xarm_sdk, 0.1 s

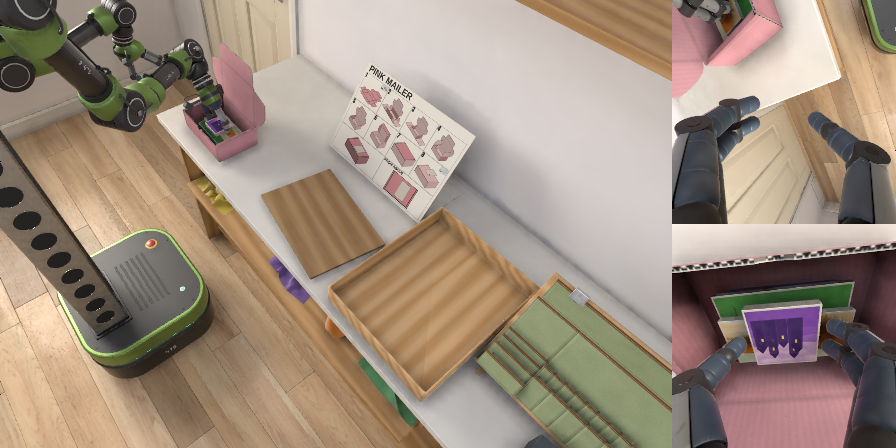R 492 -18 55, 12 0 -99, 2 100 0, 80, tips 0 -48 145, 12 50 146, -12 47 147. L 408 222 124, 38 -31 -87, -74 46 -49, 49, tips 0 34 145, 12 -33 147, -12 -33 147. Base. Camera 9 -1153 1089, 40 45 -80, 77 -63 4
right.set_servo_cartesian([492.3, -18.1, 55.3, -179.9, 6.8, 179.1])
right.set_gripper_position(537)
right.move_thumb(0.0, -48.1, 145.3)
right.move_index(11.5, 50.3, 146.3)
right.move_middle(-11.5, 47.0, 146.6)
left.set_servo_cartesian([407.8, 221.7, 124.3, -150.7, -2.9, -123.7])
left.set_gripper_position(332)
left.move_thumb(0.0, 33.8, 145.4)
left.move_index(11.5, -32.6, 146.7)
left.move_middle(-11.5, -32.6, 146.8)
base.move(0.0, 0.0, 0.0)

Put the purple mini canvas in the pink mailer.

right.set_servo_cartesian([493.6, -18.9, 70.6, -179.8, 6.9, 179.1])
right.set_gripper_position(539)
right.move_thumb(0.0, -48.4, 145.3)
right.move_index(11.5, 49.3, 146.3)
right.move_middle(-11.5, 47.3, 146.6)
left.set_servo_cartesian([407.8, 221.9, 124.2, -150.7, -2.9, -123.7])
left.move_thumb(0.0, 34.2, 145.6)
left.move_index(11.5, -32.9, 146.8)
left.move_middle(-11.5, -33.0, 146.9)
base.move(0.0, -0.1, 0.0)
